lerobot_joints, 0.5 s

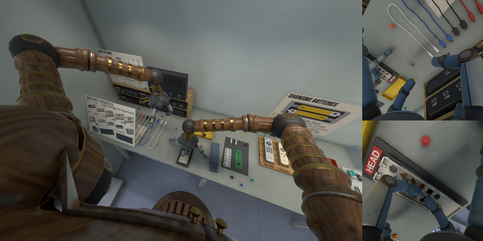R joints 10 75 -113 104 69 -72 -71, 478 114 18, 0 -1 -100, -99 15 0, 17, tips 0 -18 162, 144 0 159, 0 18 161, -145 0 159. L joints 61 103 -114 113 93 -63 -42, 603 358 189, -1 0 -100, 1 100 0, 60, tips 0 40 171, 146 0 158, 0 -40 171, -147 0 157. Torso joints 398. Base. Head 20 52. Camera 107 29 836, 58 21 -79, 34 -94 0
{"right_j1.pos": 9.6, "right_j2.pos": 75.1, "right_j3.pos": -113.3, "right_j4.pos": 103.7, "right_j5.pos": 68.9, "right_j6.pos": -72.2, "right_j7.pos": -70.8, "right_grip.pos": 9, "right_thumb_x.pos": 0.0, "right_thumb_y.pos": -18.5, "right_thumb_z.pos": 161.7, "right_index_x.pos": 144.1, "right_index_y.pos": -0.2, "right_index_z.pos": 159.2, "right_middle_x.pos": 0.0, "right_middle_y.pos": 18.3, "right_middle_z.pos": 161.3, "right_ring_x.pos": -144.8, "right_ring_y.pos": 0.1, "right_ring_z.pos": 158.5, "left_j1.pos": 60.7, "left_j2.pos": 103.3, "left_j3.pos": -114.4, "left_j4.pos": 113.4, "left_j5.pos": 93.4, "left_j6.pos": -63.0, "left_j7.pos": -41.7, "left_grip.pos": 31, "left_thumb_x.pos": 0.0, "left_thumb_y.pos": 40.0, "left_thumb_z.pos": 171.0, "left_index_x.pos": 145.7, "left_index_y.pos": 0.0, "left_index_z.pos": 157.7, "left_middle_x.pos": 0.0, "left_middle_y.pos": -39.5, "left_middle_z.pos": 170.6, "left_ring_x.pos": -146.9, "left_ring_y.pos": 0.1, "left_ring_z.pos": 156.7, "t1.pos": 398.1, "forward.pos": 0.0, "left.pos": 0.0, "turn_left.pos": 0.0, "pan.pos": 20.0, "tilt.pos": 51.6}

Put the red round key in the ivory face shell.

{"right_j1.pos": 9.5, "right_j2.pos": 75.8, "right_j3.pos": -113.2, "right_j4.pos": 104.2, "right_j5.pos": 69.6, "right_j6.pos": -72.1, "right_j7.pos": -70.5, "right_grip.pos": 8, "right_thumb_x.pos": 0.0, "right_thumb_y.pos": -18.2, "right_thumb_z.pos": 162.3, "right_index_x.pos": 145.8, "right_index_y.pos": -0.2, "right_index_z.pos": 157.6, "right_middle_x.pos": 0.0, "right_middle_y.pos": 18.0, "right_middle_z.pos": 162.6, "right_ring_x.pos": -146.2, "right_ring_y.pos": 0.0, "right_ring_z.pos": 157.5, "left_j1.pos": 60.6, "left_j2.pos": 103.2, "left_j3.pos": -114.4, "left_j4.pos": 113.2, "left_j5.pos": 93.1, "left_j6.pos": -62.7, "left_j7.pos": -41.3, "left_grip.pos": 31, "left_thumb_x.pos": 0.0, "left_thumb_y.pos": 40.1, "left_thumb_z.pos": 170.8, "left_index_x.pos": 145.9, "left_index_y.pos": 0.0, "left_index_z.pos": 157.5, "left_middle_x.pos": 0.0, "left_middle_y.pos": -39.4, "left_middle_z.pos": 170.9, "left_ring_x.pos": -158.3, "left_ring_y.pos": 0.9, "left_ring_z.pos": 141.8, "t1.pos": 400.4, "forward.pos": 0.0, "left.pos": 0.0, "turn_left.pos": 0.0, "pan.pos": 19.9, "tilt.pos": 51.6}
